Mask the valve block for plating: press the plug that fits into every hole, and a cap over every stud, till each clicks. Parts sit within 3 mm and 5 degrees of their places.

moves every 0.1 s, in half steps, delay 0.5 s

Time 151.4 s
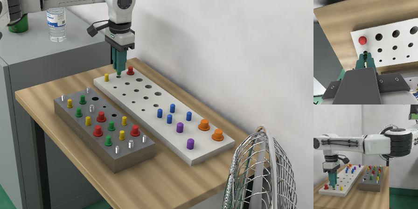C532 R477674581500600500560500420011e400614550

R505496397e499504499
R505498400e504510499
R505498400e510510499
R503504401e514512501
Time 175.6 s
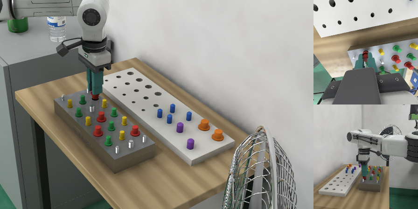C532 R464671537500600500560500420015e382618546

R499512499
R501512499
R499510499
R499510499e499500499
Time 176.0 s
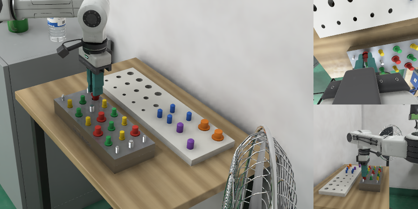C532 R464672537500600500560500420015e382619546

R499510499
R500510500
hold
hold
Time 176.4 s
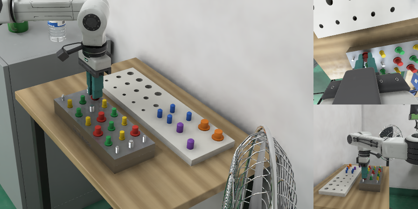C532 R464674537500600500560500420015e382620545

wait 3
R499508499
R499504499
R500502500
R500500500
hold
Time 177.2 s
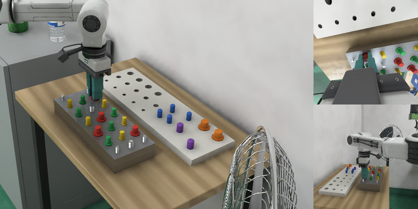C532 R464675537500600500560500420015e382620545

R501498499
hold
hold
hold
hold
hold
hold
hold
R499496499
hold
hold
hold
hold
R499496499500500500514
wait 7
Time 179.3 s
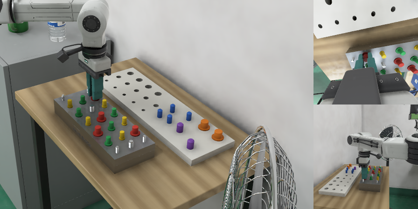C532 R464675537500600500560500420020e382619545

R501492499
R503484500
R506472500
R511464498
R532462493
R553466488
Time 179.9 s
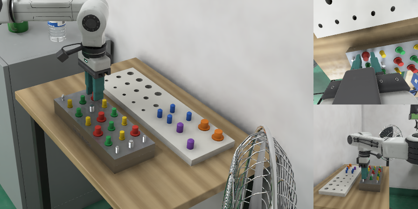C532 R464674537500600500560500420029e382619545

R576478483e584482522
R590490481e599486519
R598496480e604492512
R596498479e602496506
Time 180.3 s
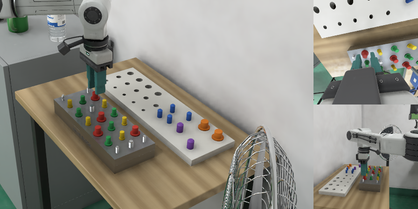C532 R467667536501600500560500420029e386616547

R596504479
R596510479
R582526481
R562546485
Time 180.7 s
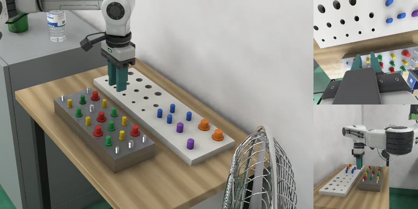C532 R485664533500600500560500420029e405613551

R537554491
R520550496e517522493
R507544499e504518496
R500536500e499516496
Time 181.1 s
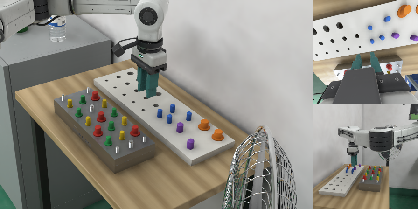C532 R504667528500600500560500420029e425614550

R497524500
R499514501
hold
hold
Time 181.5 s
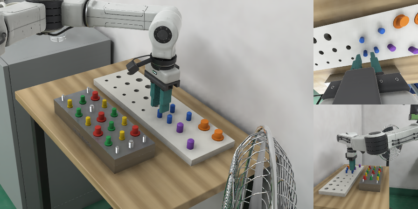C532 R510677527500600500560500420029e431619548

R500500500
hold
hold
hold
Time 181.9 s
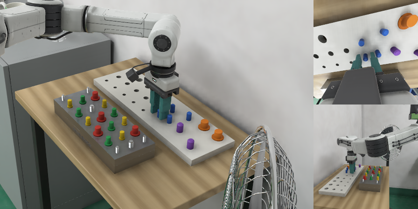C532 R510681527500600500560500420029e430621547

R500498500500500500471
hold
hold
hold
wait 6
